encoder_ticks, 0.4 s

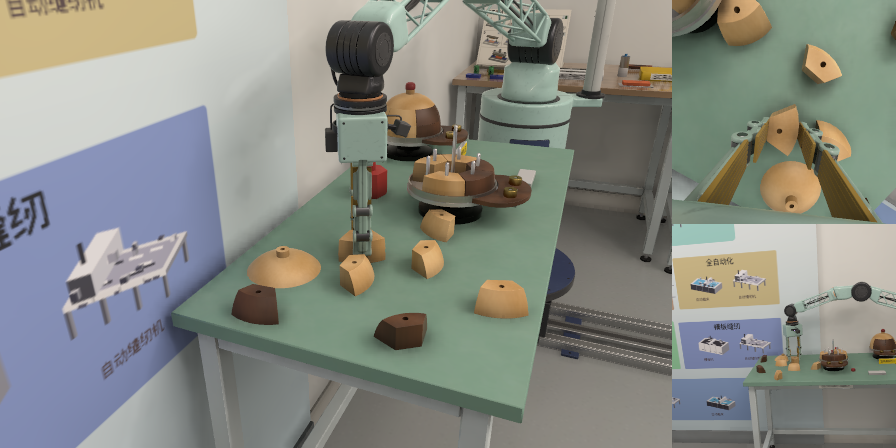R joints 26 66 42 0 72 -125, 994 -474 46, 0 0 -100, 99 15 0, 52. Torso joints 41. Base. Camera 1923 -397 512, -90 -12 -43, -12 99 -2
2346,2803,2525,2048,2864,626,52,41,0,0,2048

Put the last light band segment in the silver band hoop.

2346,2776,2556,2048,2860,665,43,41,0,0,2048
